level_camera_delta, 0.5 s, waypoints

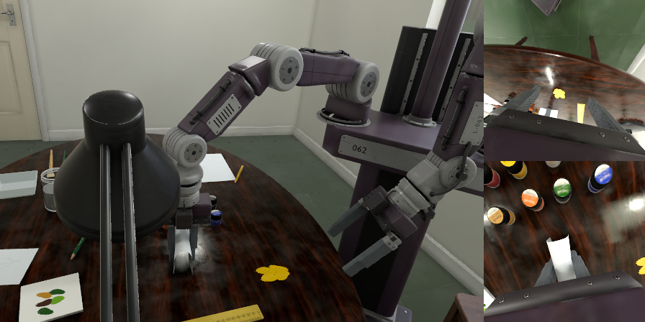R -84 529 605, 0 100 0, 98 0 20, 32. L 254 457 577, -62 79 -2, 4 0 -100, 110. Camera 543, 4 43 90, 100 -9 0

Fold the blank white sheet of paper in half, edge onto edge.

R500500500500500500480 L501500500
